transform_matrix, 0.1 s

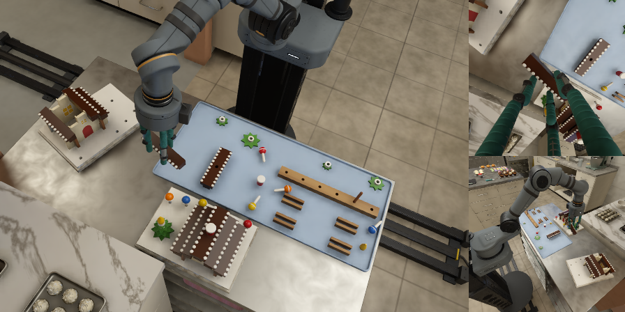R 635 -74 162, 6 -1 -100, -95 29 -6, 44. Base. Camera 1062 252 1008, -50 -16 -85, -42 90 8
matrix: -0.291 -0.955 0.063 0.635 -0.957 0.291 -0.013 -0.074 -0.006 -0.064 -0.998 0.162; gripper: 0.044
base: 0.000 0.000 0.000

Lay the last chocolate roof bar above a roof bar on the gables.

matrix: -0.291 -0.955 0.064 0.634 -0.957 0.290 -0.014 -0.074 -0.005 -0.065 -0.998 0.163; gripper: 0.038
base: 0.001 -0.061 0.000
